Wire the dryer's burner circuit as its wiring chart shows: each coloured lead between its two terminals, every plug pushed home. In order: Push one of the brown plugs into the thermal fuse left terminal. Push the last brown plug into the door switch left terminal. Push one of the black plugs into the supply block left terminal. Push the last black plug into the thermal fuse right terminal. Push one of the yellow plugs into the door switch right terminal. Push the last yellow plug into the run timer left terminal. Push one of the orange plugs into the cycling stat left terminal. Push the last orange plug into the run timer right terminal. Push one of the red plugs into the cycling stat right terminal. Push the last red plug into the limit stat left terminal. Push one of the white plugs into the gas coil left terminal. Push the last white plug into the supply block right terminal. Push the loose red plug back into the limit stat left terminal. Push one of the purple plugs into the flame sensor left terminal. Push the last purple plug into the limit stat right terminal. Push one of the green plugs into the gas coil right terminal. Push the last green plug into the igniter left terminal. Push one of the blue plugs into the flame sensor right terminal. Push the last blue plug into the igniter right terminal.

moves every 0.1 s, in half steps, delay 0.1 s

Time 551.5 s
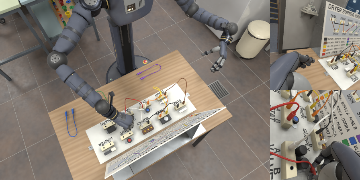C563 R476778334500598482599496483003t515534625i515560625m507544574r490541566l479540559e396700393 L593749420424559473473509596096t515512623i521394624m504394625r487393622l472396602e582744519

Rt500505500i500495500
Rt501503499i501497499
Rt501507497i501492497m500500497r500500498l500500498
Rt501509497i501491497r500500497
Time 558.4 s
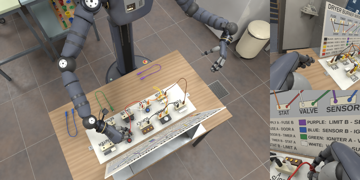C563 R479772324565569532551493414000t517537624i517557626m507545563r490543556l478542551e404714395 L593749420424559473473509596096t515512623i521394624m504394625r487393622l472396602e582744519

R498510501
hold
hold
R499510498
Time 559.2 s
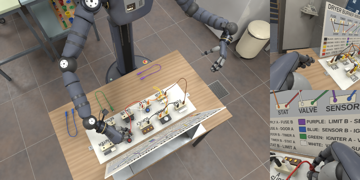C563 R479772323565569532550493414000t518537624i517558626m507545563r490543556l478542551e405714395 L593749420424559473473509596096t515512623i521394624m504394625r487393622l472396602e582744519

Rt498514495i501485494
hold
hold
R497514499
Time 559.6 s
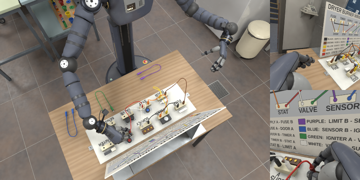C563 R479772323565569532550493414000t518537624i516557625m507545563r490543556l478542551e405714395 L593749420424559473473509596096t515512623i521394624m504394625r487393622l472396602e582744519

R497516499
hold
hold
Rt497514495
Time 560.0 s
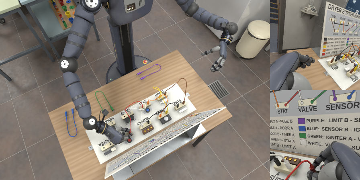C563 R479773323565569532550493414000t518537624i516557625m507545563r490543556l478542551e405715395 L593749420424559473473509596096t515512623i521394624m504394625r487393622l472396602e582744519

hold
hold
R497512499
R496514500
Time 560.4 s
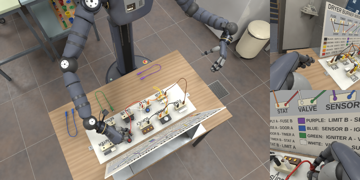C563 R479773323565569532550493414000t518537624i516557625m507545563r490543556l478542551e405715395 L593749420424559473473509596096t515512623i521394624m504394625r487393622l472396602e582744519

hold
Rt496514495
hold
hold
R498508501
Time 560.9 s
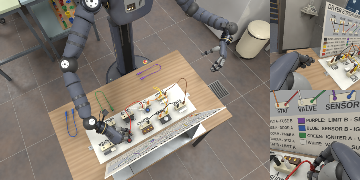C563 R479773323565569532551492414000t518537624i516557625m507545563r490543556l478542551e405715395 L593749420424559473473509596096t515512623i521394624m504394625r487393622l472396602e582744519

R498506501
R496502502
R496500502501500502500
R498498501
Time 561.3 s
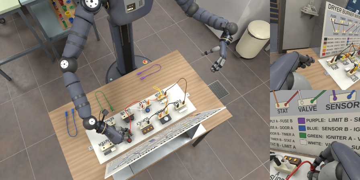C563 R479773324565569532551493414000t516537624i516558625m507545563r490543556l478542551e404714395 L594749420424559473473509596096t515512623i521394624m504394625r487393622l472396602e582744519

R497494499
hold
hold
hold
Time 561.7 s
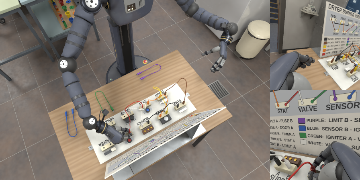C563 R479773324564569533551494414000t515537624i516558625m507545563r490543556l478542551e404714395 L594749419424559473473508596096t515512623i521394624m504394625r487393622l472396602e582744519

Rt498510497i502488496
Rt500504499i501496499
Rt500499500i500501500
Rt500498500i500502500
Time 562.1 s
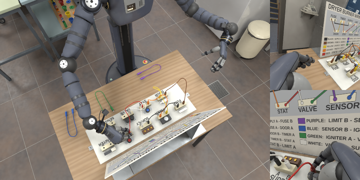C563 R479773324564569533550494414001t515536625i516559626m507545563r490543556l478542551e404714395 L594749419424559473473509596096t515512623i521394624m504394625r487393622l472396602e582744519

Rt500497500i499503500
Rt500496500i499504500
Rt500495500i499505500m500498503r500498503l501498502
Ri500503500m500499503r500497504l500499503
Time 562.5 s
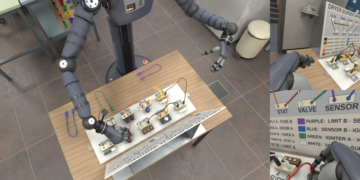C563 R478772323564569532550493414008t515531625i515563626m507545564r490542557l478542551e404714395 L593749419424559473473509596096t515512623i521394624m504394625r487393622l472396602e582744519

Rm500499507r500498506l501498506
Rm500500504l500499503
Rl501498503
Rm499500502r500500502l500499503
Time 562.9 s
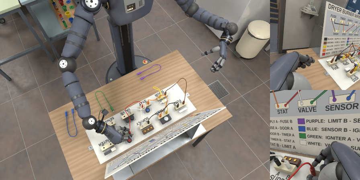C563 R478772323564569532550493414010t515529624i515565626m506543570r490540563l479539558e404714395 L593749420424559473473509596096t515512623i521394624m504394625r487393622l472396602e582744519

Rr500500502
Rm500500502r500500502
Rm500500502r500500502l500500501
Rm500500502
R496496497m500500502
R491492495m500500502
R485484492
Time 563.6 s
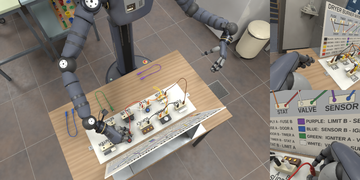C563 R478772323564569532551493414010t515529624i515565626m506543573r490540566l478539559e404713395 L593749420424559473473509596096t515512623i521394624m504394625r487393622l472396602e582744519

R479478492
R471468494495498504500
R465460497492496511500
R461458501489496514500
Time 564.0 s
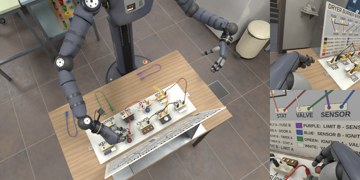C563 R472765322561573531552493415010t515529624i515565626m506543574r490540566l478539559e399709395 L593749419424559474473508596096t515512623i521394624m504394625r487393622l472396602e582744519

R460458510487496515500
R468462531484494519500
R476468547483494519500
R486482536488496512500
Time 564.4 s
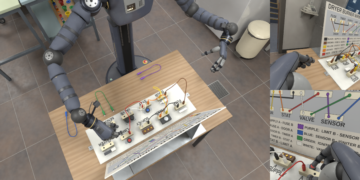C563 R464758327550583524556490418010t515529624i515565626m506543574r490540566l478539559e386699399 L593749419424559474473508596096t515512623i521394624m504394625r487393622l472396602e582744519

R495494513
R501500502501498502500
R502502499
hold
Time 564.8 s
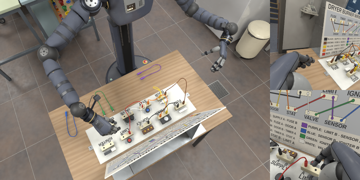C563 R464757329548585523557490418010t515529625i515565626m506543574r490540566l478539559e384698400 L594749419424559474473508596096t515512623i521394624m504394625r487393622l472396602e582744519

R498498505498500501500
R492486526491498509500
R484474550484494519500
R480466560480492523500
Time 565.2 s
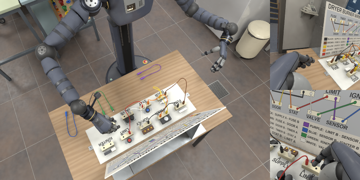C563 R462755334541589519559490420010t515529625i515565626m506543574r490540566l478539559e380693403 L593749419424559474473508596096t515512623i521394624m504394625r487393622l472396602e582744519

R484472563478492524500
R501490571481492525500
R521506581481492525500
R531514583481492525500
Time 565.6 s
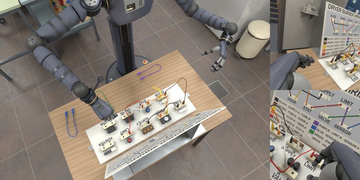C563 R462753351522598505567489426010t515529625i515565626m506543574r490540566l478539559e372686409 L593749420424559474473509596096t515512623i521394624m504394625r487393622l472396602e582744519

R533514582481492525500
R533512582478494524500
R533510584478494524500
R534510586478492524500
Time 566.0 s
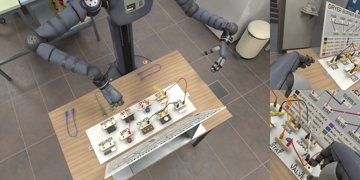C563 R467755366506600492571490431010t515529625i515565626m506543574r490540566l478539559e373687409 L593749420424559473473509596096t515512623i521394624m504394625r487393622l472396602e582744519

R534512586481492525500
R541516580482494522500e544544463
R551522573483494519500
R556524571484494519500
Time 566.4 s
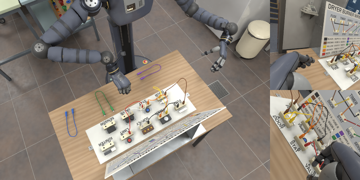C563 R477759384490597477576493436010t515529625i515565626m506543574r490540566l478539559e382697402 L593749420424559473473508596096t515512623i521394624m504394625r487393622l472396602e582744519

R554526572486494518500
R554528572486496518500
R556528571486496518500e613580477
R556526571484494519500
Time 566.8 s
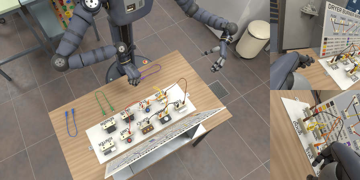C563 R489765399479592466579496439010t515529625i515565626m506543574r490540566l478539559e403714395 L593749420424559473473509596096t515512623i521394624m504394625r487393622l472396602e582744519

R554522567484494519500
R547524562487496515500e607558506
R538528551490498511500
R525530534494498510500
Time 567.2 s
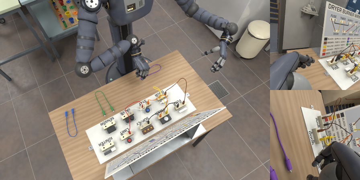C563 R497769410472586458581499442010t515529625i515565626m506543574r490540566l478539559e425727397 L594749420424559473473508596096t515512623i521394624m504394625r487393622l472396602e582744519

R513532523496498506500
R507528514
R506524513498498501500
R506520508
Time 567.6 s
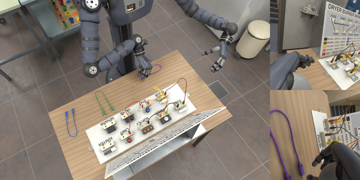C563 R499775414469584456582500443010t515529625i515565626m506543574r490540566l478539559e430731399 L593749420424559473473509596096t515512623i521394624m504394625r487393622l472396602e582744519

R505516506499500503500
R502508504
hold
hold
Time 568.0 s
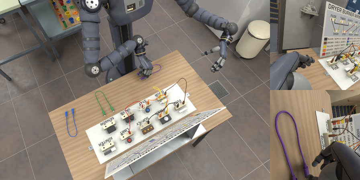C563 R500777415468584456582501443010t515529625i515565626m506543574r490540566l478539559e431732400 L593749420424559473473509596096t515512623i521394624m504394625r487393622l472396602e582744519

R500500500
R500502500
R500506500
R498510501
R498514501
